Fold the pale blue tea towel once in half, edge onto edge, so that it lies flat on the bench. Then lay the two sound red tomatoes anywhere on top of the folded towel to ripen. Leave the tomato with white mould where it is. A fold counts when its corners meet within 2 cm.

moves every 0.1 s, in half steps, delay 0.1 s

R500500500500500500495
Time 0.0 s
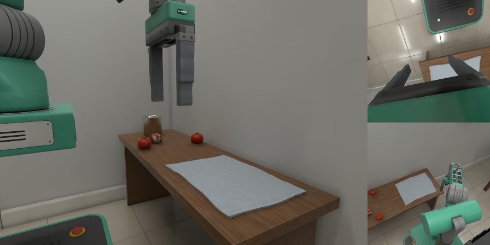C509 R491506349500600500453500588110e411395370

R506510502
R514524504500500500483
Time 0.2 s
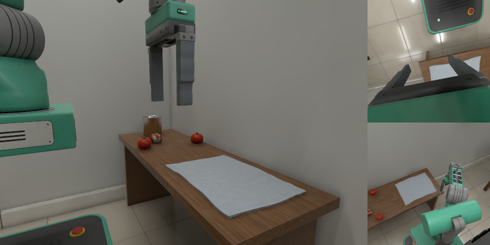C509 R491506349500600500453500588110e411395370

R529546511
R542564515500500500478
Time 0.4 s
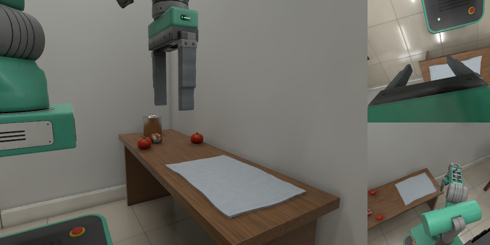C509 R493509350500600500453500588097e413395370

R554582520
R558590520500500500482
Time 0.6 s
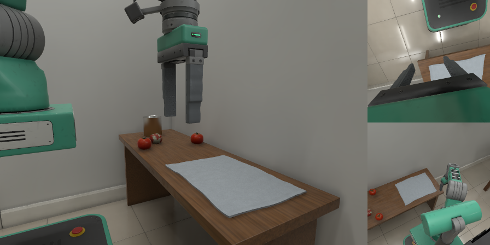C509 R497516351499600500453500588080e419397369

R560592521
R561594520499500497482
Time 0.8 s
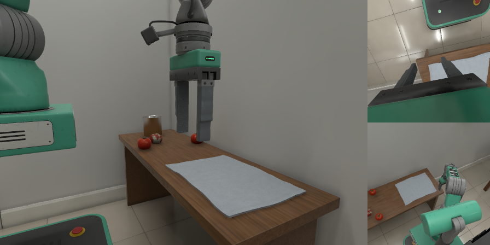C509 R501522353499600500453499588071e428400368

R560594521
R562594523499500497483
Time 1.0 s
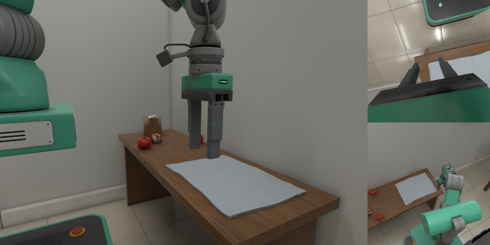C509 R509534355499600500453500588053e436405367

R562592523
R559586519502500497491
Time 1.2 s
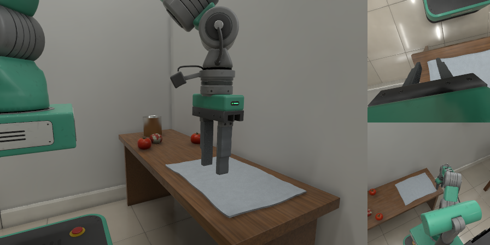C509 R515543358499600500453500589040e445411367

R549572517
R537556512
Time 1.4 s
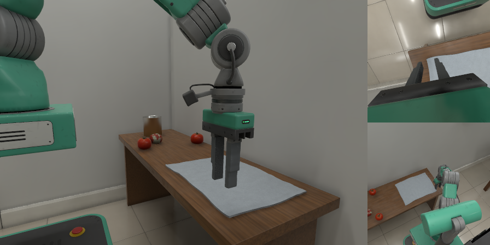C509 R520552359499600500454499589035e452418367

R523532508499500497500
hold
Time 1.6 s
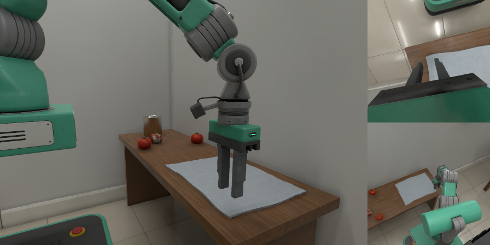C509 R523557361499600500453499589035e457423367

hold
hold
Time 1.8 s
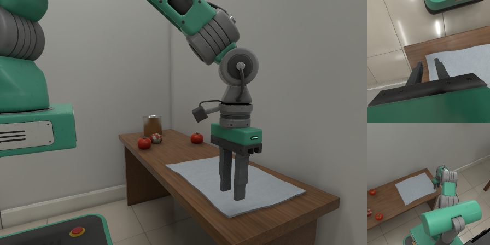C509 R524557361500600500454500589035e458425367

R500500500
R500504500
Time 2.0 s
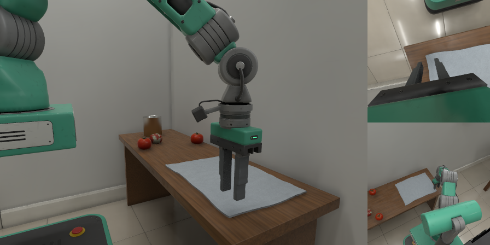C509 R524557361500600500454500589035e458424367

R500520500
R498536499
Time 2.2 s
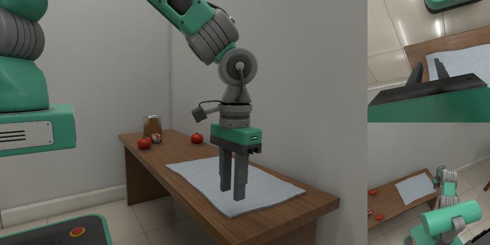C509 R524558361500600500454500589035e458424367

R498546499
R498546499
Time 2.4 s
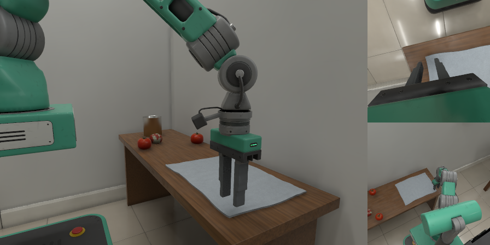C509 R524562361500600500454500589035e459426367

R498540499
R500530500
